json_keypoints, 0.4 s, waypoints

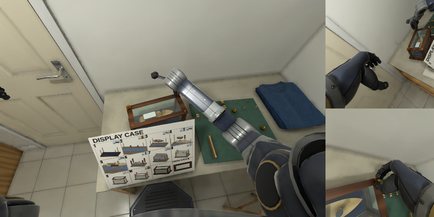R 582 -160 979, 0 0 -100, 86 -52 0, 14, tips 14 32 124, 24 60 124, 6 63 125, -10 40 62, -22 40 56. L 376 412 1259, 18 -11 -98, -85 49 -21, 66, tips 15 -6 125, 21 -87 125, 4 -87 125, -12 -88 122, -27 -89 109. Base. Head -9 56. Camera 101 -9 1577, 55 -8 -83, -15 -99 0
{"right": {"points": [582.8, -160.1, 1099.1, 567.7, -151.2, 979.2, 597.1, -169.0, 979.1], "thumb": [14.5, 32.1, 123.8], "index": [23.8, 60.3, 124.5], "middle": [6.1, 62.5, 125.0], "ring": [-10.3, 40.2, 61.5], "little": [-21.5, 39.7, 55.7]}, "left": {"points": [354.7, 425.1, 1376.3, 340.0, 433.4, 1250.0, 412.7, 391.4, 1268.0], "thumb": [15.2, -6.4, 124.8], "index": [21.5, -87.2, 125.4], "middle": [4.1, -87.4, 125.4], "ring": [-12.4, -87.7, 121.6], "little": [-27.1, -88.7, 109.3]}, "base": [0.0, 0.0, 0.000], "head": [-0.149, 0.986]}

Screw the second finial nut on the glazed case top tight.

{"right": {"points": [583.2, -158.5, 1104.5, 575.1, -144.0, 984.4, 592.8, -173.9, 984.6], "thumb": [14.3, 31.2, 123.8], "index": [23.8, 61.3, 124.5], "middle": [6.1, 63.5, 125.0], "ring": [-10.3, 39.4, 61.5], "little": [-21.1, 39.6, 55.7]}, "left": {"points": [356.4, 425.4, 1376.1, 341.5, 433.7, 1249.8, 414.2, 391.7, 1267.7], "index": [21.5, -87.0, 125.4], "middle": [4.1, -87.7, 125.3], "ring": [-12.1, -88.1, 121.6], "little": [-27.5, -89.7, 109.0]}}
